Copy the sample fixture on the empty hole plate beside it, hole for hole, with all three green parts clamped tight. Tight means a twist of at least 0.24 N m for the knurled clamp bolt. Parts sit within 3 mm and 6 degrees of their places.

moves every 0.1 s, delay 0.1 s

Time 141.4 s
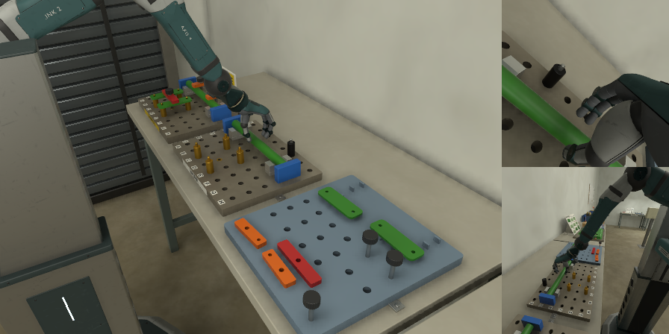C533 R497646524501600501589498546040t515519624i524574626m506574625e428520485

hold
hold
hold
Ri500501500m500499500
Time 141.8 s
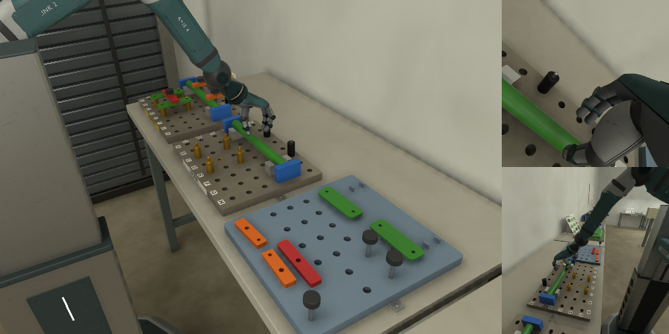C533 R497644524501600500589499546040t515519624i524574626m506574625e427519484

Rt500493501i498509501m499490495
Rt500482501i495521501m499478480
Rt500473499i493526499m499472461
Rt501476497i494520497m500482458
Ri498511497m500495475
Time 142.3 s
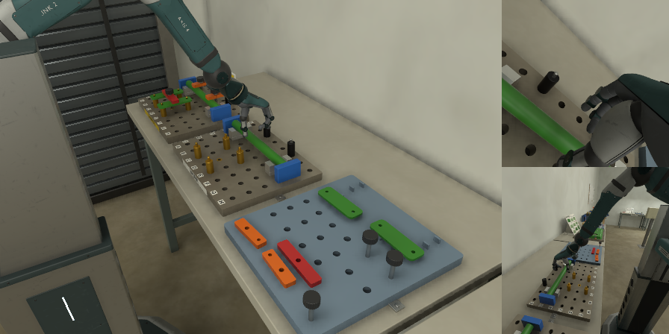C533 R497644524501600500589499546055t515502626i519595627m505550603e427519484

Ri498504499m501498491
Rm501499496
Rt500499500
hold
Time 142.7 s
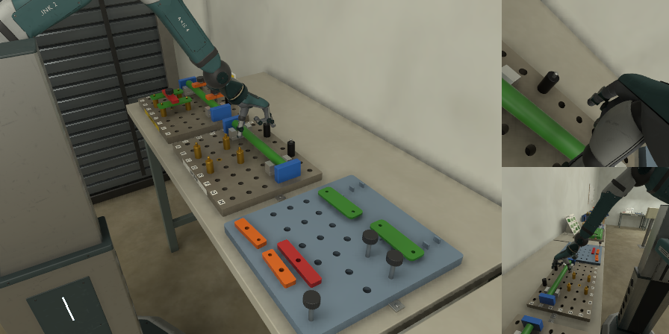C533 R497644524501600500589499546071t515488623i516605624m506543577e427519484

hold
B502500496
B505500487
B510500475
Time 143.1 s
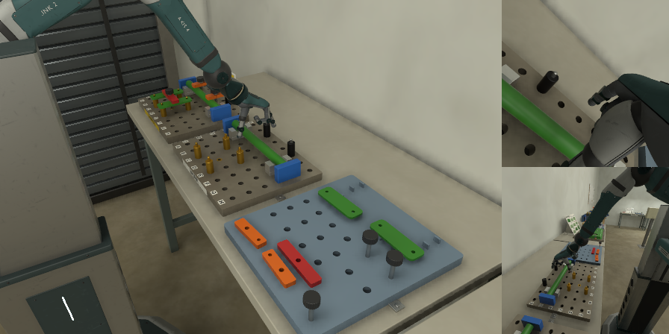C533 R497644524501600501589499545072t515488623i515606624m506543575e427519484

R500500500 B515500462
B519499451
R500500499 B523499441
R501500499 B526498434
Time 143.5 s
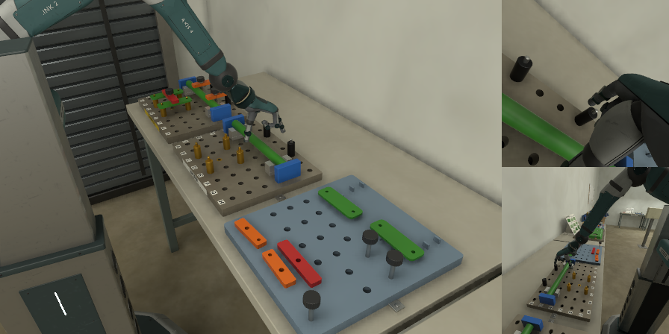C533 R504644514501600500594499534072t515488623i515606624m506543575e429519483

B528498428
R500500500 B530498423
B532498421
B532497419
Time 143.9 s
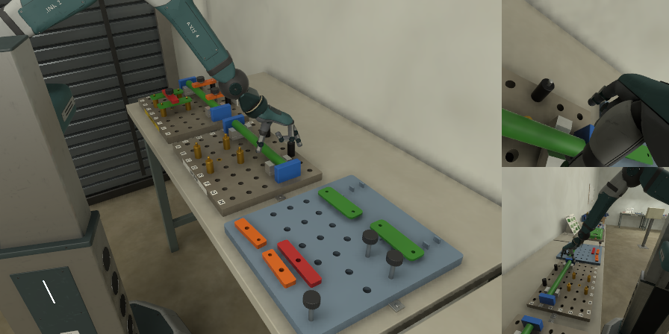C533 R513644494501600500599499514072t515488623i515606624m506543575e434519480

B531498420
B530498425
B529498430
B526498434
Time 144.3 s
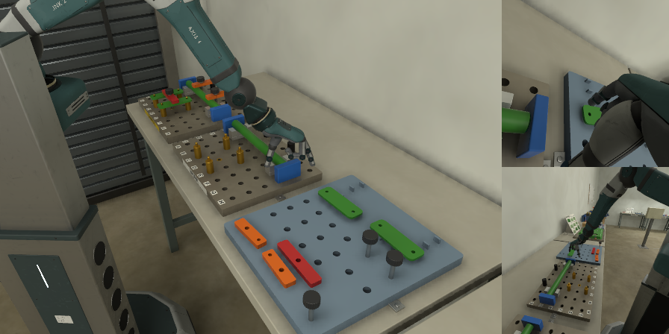C533 R518644471501600500600499491072t515488623i515606624m506543575e438519476

B522499444
B518499454
R500500500 B515499464
B510499475
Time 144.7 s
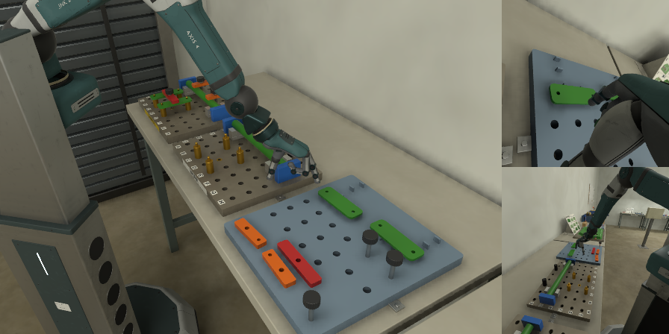C533 R519644455501600499597499475072t515488623i515606624m506543575e440519472

B505499489
R500500500
hold
hold
